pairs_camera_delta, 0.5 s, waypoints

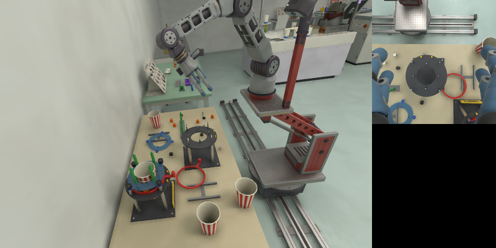R 81 -182 854, 63 61 48, 9 55 -83, 126, tips 18 -71 147, 18 72 147, -18 72 147, -18 -72 147. Base. Camera 830, -11 -82 -56

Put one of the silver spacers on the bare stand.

position x=+42 y=+51 z=+68 rotation rx=-4.2 ry=-16.9 rz=+3.1 grip=-34 thumb thumb_x=+0 thumb_y=+16 thumb_z=+0 index index_x=+0 index_y=-21 index_z=+0 middle middle_x=+0 middle_y=-21 middle_z=+0 ring ring_x=+0 ring_y=+21 ring_z=+0
